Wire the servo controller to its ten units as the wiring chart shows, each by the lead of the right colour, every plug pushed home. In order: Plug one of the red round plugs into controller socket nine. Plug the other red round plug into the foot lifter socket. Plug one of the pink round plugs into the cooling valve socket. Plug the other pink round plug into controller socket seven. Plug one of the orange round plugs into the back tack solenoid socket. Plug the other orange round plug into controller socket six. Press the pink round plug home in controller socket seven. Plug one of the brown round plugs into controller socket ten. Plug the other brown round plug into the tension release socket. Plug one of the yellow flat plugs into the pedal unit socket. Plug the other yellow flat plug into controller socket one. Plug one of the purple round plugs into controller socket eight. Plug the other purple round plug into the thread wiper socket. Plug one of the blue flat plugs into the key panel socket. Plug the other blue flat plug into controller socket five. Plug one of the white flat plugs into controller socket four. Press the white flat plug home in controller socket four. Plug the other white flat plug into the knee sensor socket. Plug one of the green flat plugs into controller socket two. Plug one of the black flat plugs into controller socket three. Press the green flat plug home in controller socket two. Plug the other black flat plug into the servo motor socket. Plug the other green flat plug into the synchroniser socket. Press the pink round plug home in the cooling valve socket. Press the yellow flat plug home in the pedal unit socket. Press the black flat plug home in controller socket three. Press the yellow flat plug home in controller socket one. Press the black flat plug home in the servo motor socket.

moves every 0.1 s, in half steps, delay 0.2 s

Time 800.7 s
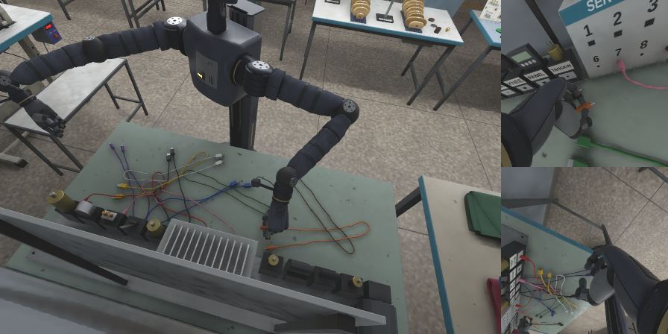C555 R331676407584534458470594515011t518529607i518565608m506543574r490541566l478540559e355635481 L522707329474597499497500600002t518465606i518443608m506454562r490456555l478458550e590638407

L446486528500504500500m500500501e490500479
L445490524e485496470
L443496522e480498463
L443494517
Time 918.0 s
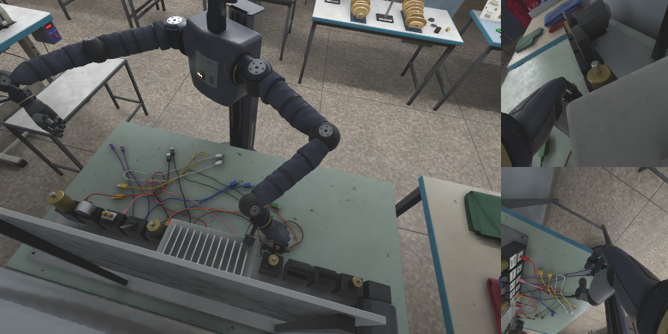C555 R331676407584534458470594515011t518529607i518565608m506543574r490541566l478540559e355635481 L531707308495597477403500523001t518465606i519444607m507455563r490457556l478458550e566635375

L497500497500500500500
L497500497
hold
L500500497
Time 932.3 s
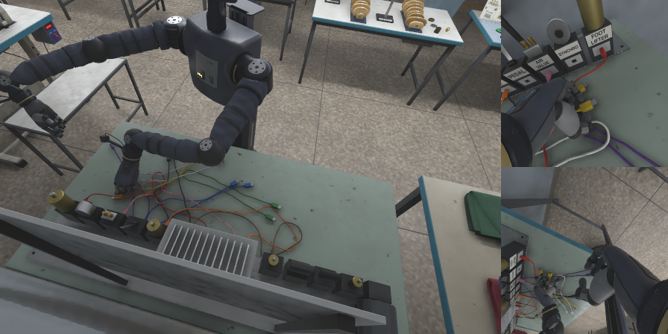C555 R331676407584534458470594515011t518529607i518565608m506543574r490541566l478540559e355635481 L386713372474597504512500599014t517473606i517433608m507456574r490460566l478461560e477652370

L500504500
L501506501
L501506501
L500508500t500500501e499496499
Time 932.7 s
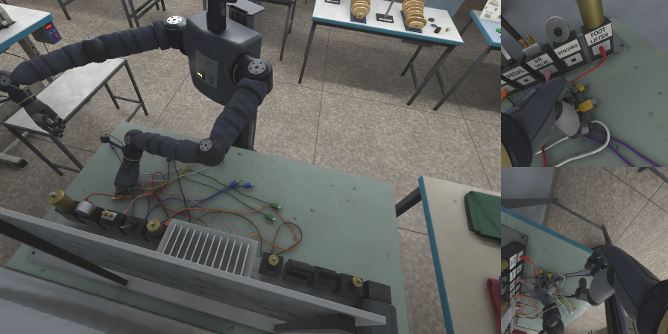C555 R331676407584534458470594515011t518529607i518565608m506543574r490541566l478540559e355635481 L386714372474597504512500599014t517473606i517433608m507456574r490460566l478461560e477652371

L500508500
L500498500
hold
hold
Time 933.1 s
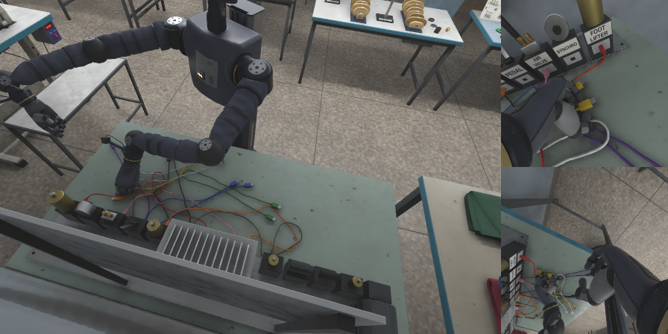C555 R331676407584534458469594515011t518529607i518565608m506543574r490541566l478540559e355635481 L386715372474596504512499599014t517473606i517433608m507456574r490460566l478461560e477651370

hold
L500502500
hold
Lt500497500i500503500
Lt500495500i500505500
hold
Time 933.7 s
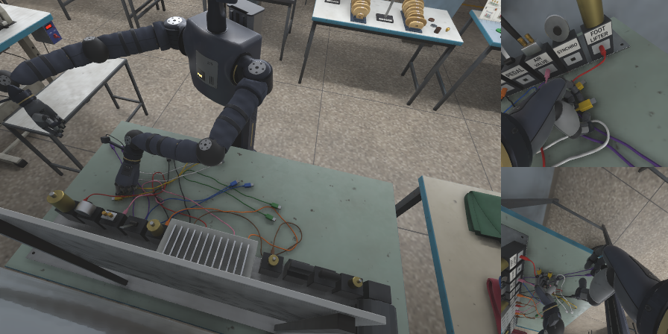C555 R331676407584534458469594515011t518529607i518565608m506543574r490541566l478540559e355635481 L386715372474597504512499599014t517473607i517433608m507456574r490460566l478461560e477651370

Li501505500
Li501505500
Lt500497500i501505500
Lt500498498i500503498
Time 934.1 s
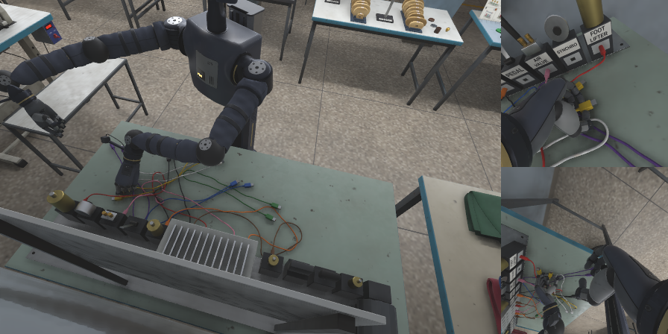C555 R331676407584534458470594515011t518529607i518565608m506543574r490541566l478540559e355635481 L386715372474597504512499599007t517470607i518439608m507456574r490460566l478461560e476651370

Lt501490495i502510494m500500498r500499498l501500498
Lt502482491i503516490m500500497r500500497
Lt502480489i504519488m500500497r500500497l501500497
Lm500500497r500500497
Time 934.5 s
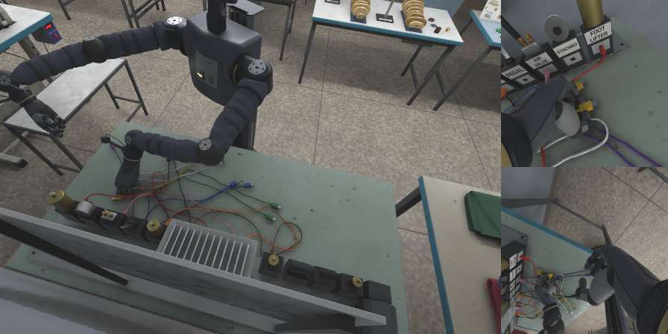C555 R331676407584534458470594515011t518529607i518565608m506543574r490541566l478540559e355635481 L386715372474597504512499599005t518469606i519441608m507456573r490460565l479461559e476651370

Lm500500497r500500497l500500498
Lt502480489m500500497r500500497l500500498
Li504520487m500500497r500500497l500500498
hold
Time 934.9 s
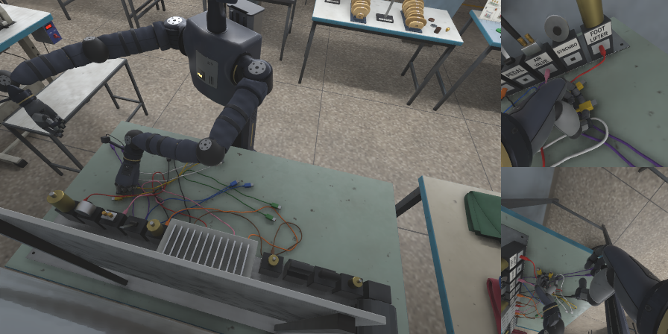C555 R331676407584534458470594515011t518529607i518565608m506543574r490541566l478540559e355635481 L386715372474597504512499599005t518468607i518441608m507456568r490460561l479460556e476651370

Lt502480488m500500497r500499497l500499498
hold
hold
Lm500499498r499499499l500499498
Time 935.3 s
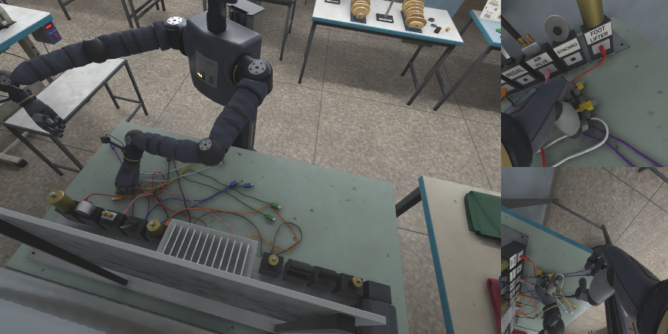C555 R331676407584534458469594515011t518529607i518565608m506543574r490541566l478540559e355635481 L386715372474597504512499599005t518468607i519441609m507456565r490459558l479460553e477651370

L500498500
L501492499
L501482499r500498499
L506470500500498500500
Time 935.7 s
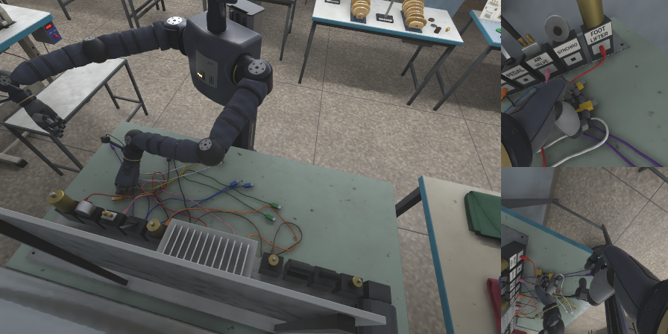C555 R331676407584534458470594515011t518529607i518565608m506543574r490541566l478540559e355635481 L386714372474597504512499599005t518468607i519441609m507455563r490458557l478459551e477651370

L514464497500492500500
L526462492500482500500
L535466487500474500500e510482490
L543470486499470499500e511484492
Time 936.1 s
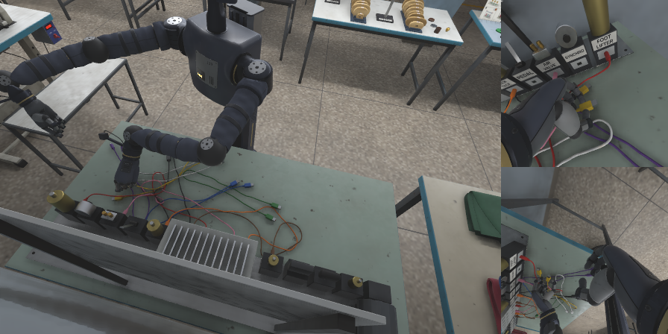C555 R331676407584534458470594515011t518529607i518565608m506543574r490541566l478540559e355635481 L389707371474597502506500600005t518468607i519441609m507455563r490457556l478459551e478648369

L545472486499468499500e510490493
L543476486500468500500e509494494
L540482486500468500500e507496496
L535488485500468500500
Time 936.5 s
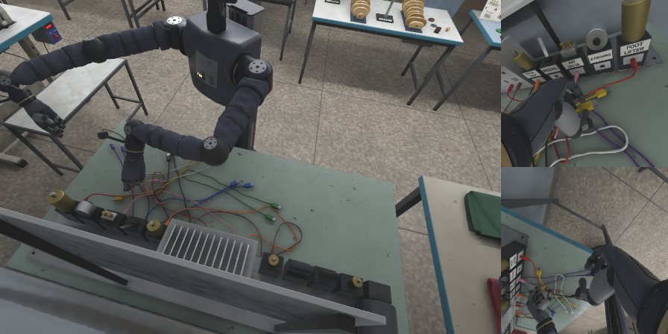C555 R331676407584534458470594515011t518529607i518565608m506543574r490541566l478540559e355635481 L398701368474596495483500599005t518468607i519441609m507455563r490457556l478459551e481646367

L533494485499468499500
L528498483500468497500
L527500482501468499500
L527504482500466500500
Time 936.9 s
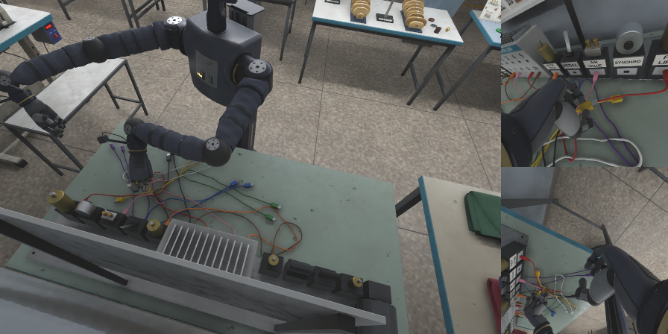C555 R331676407584534458470594515011t518529607i518565608m506543574r490541566l478540559e355635481 L405699364476597489460500592005t518468607i519441609m507455563r490457556l478459551e482647367

L527504485500466500500
L527502485500468500500
L526500483500468500500e499502501
L526504480500468500500e499500501
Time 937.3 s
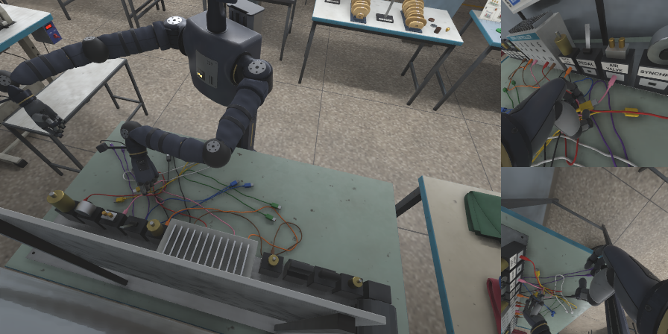C555 R331676407584534458470594515011t518529607i518565608m506543574r490541566l478540559e355635481 L411700360479597484439500579005t518468607i519441609m507455563r490457556l478459551e482649367

L526502480500468500500e497494500
L527502479500468500500e497482497
L526502480499468499500e494476497
L520506480499468499500e492482500
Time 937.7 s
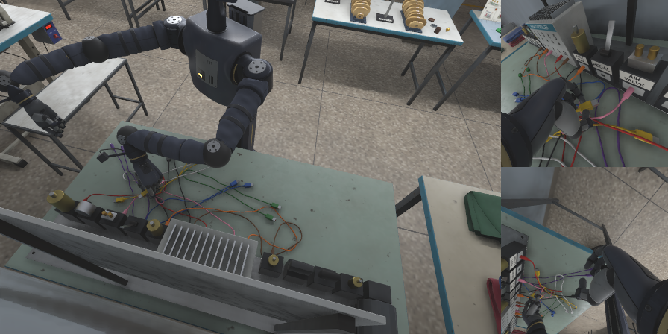C555 R331676407584534458470594515011t518529607i518565608m506543574r490541566l478540559e355634481 L417700356484597480422500562005t518468607i519441609m507455563r490457556l478459551e482647367

L516510479501468499500e489490503
L513512476501466499500e486494506
L509516475501466499500e482500510
L502518473500468500500
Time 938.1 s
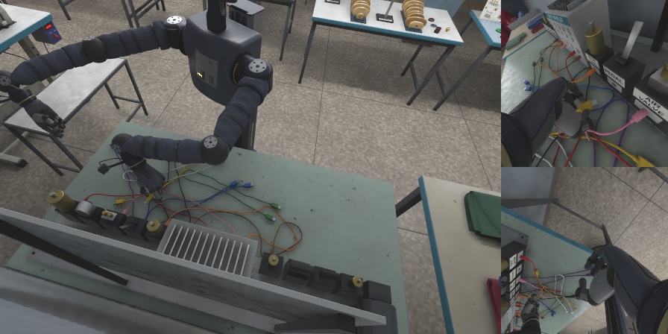C555 R331676407584534458470594515011t518529607i518565608m506543574r490541566l478540559e355635481 L421702351490597476409501541005t518468607i519441609m507455563r490457556l478459551e479645367

L499518470500472500500
L495516469500480500500
L492512472499488499500
L493506479
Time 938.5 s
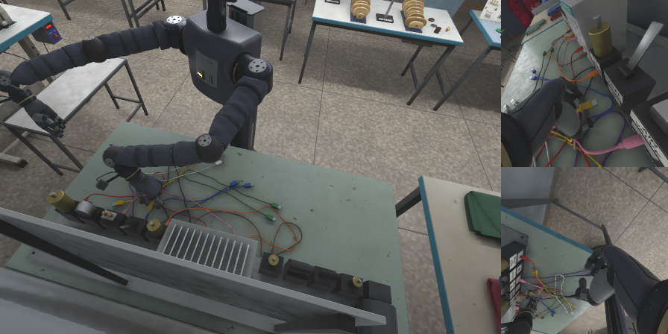C555 R331676407584534458470594515011t518529607i518565608m506543574r490541566l478540559e355634481 L421706345495597475402501522005t518468607i519441609m507455563r490457556l478459551e474646371

L497502486
L499500493
hold
hold
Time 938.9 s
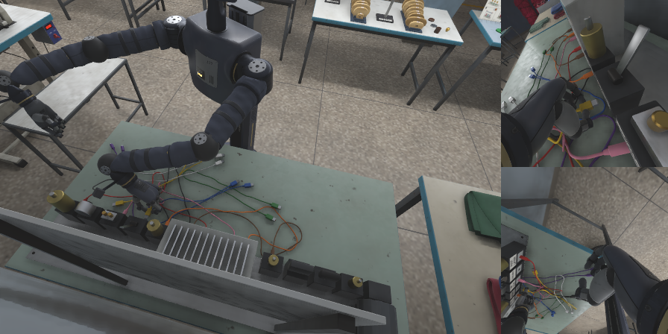C555 R331676407584534458470594515011t518529607i518565608m506543574r490541566l478540559e355634481 L420707341497597475402502520005t518468607i519441609m507455563r490457556l478459551e472647372

hold
hold
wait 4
L500500497
hold
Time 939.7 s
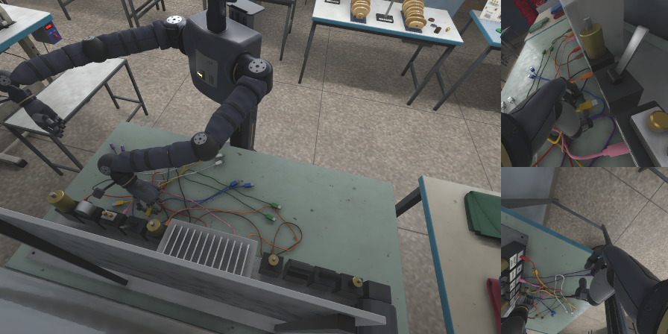C555 R331676407584534458470594515011t518529607i518565608m506543574r490541566l478540559e355634481 L419707341497597475402502520005t518468607i519441609m507455563r490457556l478459551e472647372

L497498494
L497498491
L499498490
L500500492497500500500
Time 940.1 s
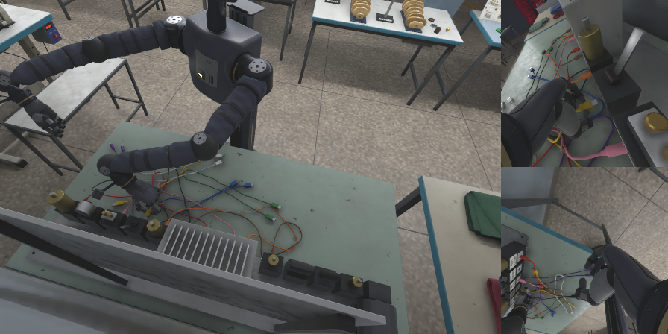C555 R331676407584534458470594515011t518529607i518565608m506543574r490541566l478540559e355634481 L419707340497597475402502520005t518468607i519441609m507455563r490457556l478459551e471647372

L499500493
L499500496
hold
hold
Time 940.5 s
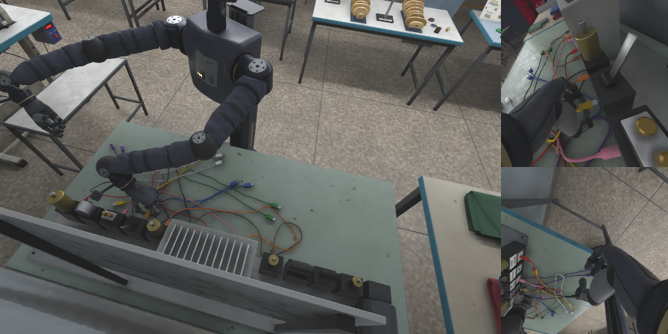C555 R331676407584534458470594515011t518529607i518565608m506543574r490541566l478540559e355634481 L419707338497596474402502520005t518468607i519441609m507455563r490457556l478459551e471646373

hold
L499500499
L500500497500502500500
L500498497
L500498497
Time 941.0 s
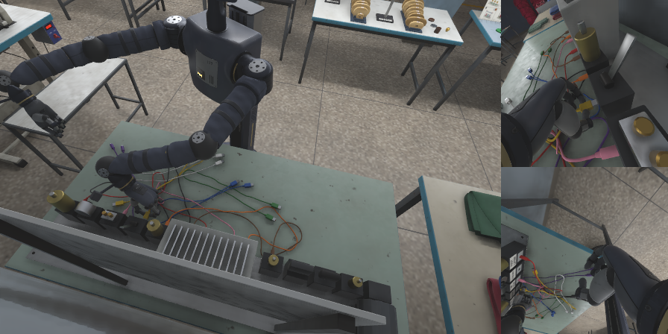C555 R331676407584534458470594515011t518529607i518565608m506543574r490541566l478540559e355634481 L419707338497596474402502520005t518468607i519441609m507455563r490457556l478459551e471646373

L500498497
L500500497
L500500497
L500500497
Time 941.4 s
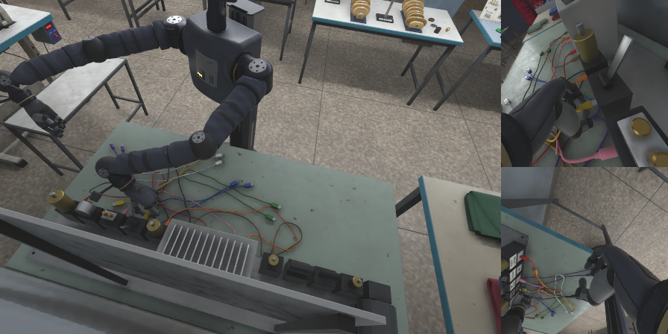C555 R331676407584534458470594515011t518529607i518565608m506543574r490541566l478540559e355634481 L419707337496596474402502520005t518468607i519441609m507455563r490457556l478459551e471646373

L500500497
L500500497
L499500496
L500500494
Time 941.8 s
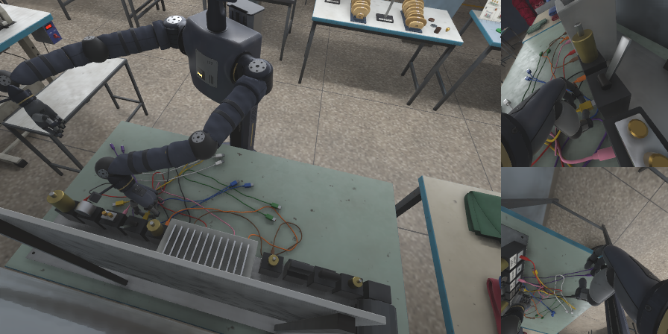C555 R331676407584534458470594515011t518529607i518565608m506543574r490541566l478540559e355634481 L419707337496596474402502521005t518468607i519441609m507455563r490457556l478459551e470646373

L500500494
L500500494
L500500500
L501500501
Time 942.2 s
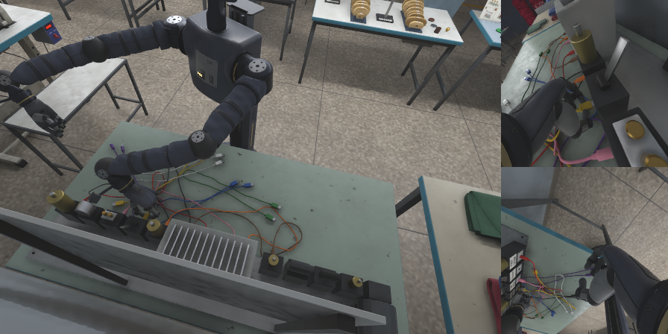C555 R331676407584534458470594515011t518529607i518565608m506543574r490541566l478540559e355634481 L418707336496596474402502521005t518468607i519441609m507455563r490457556l478459551e470646373

hold
hold
hold
hold
L500500497
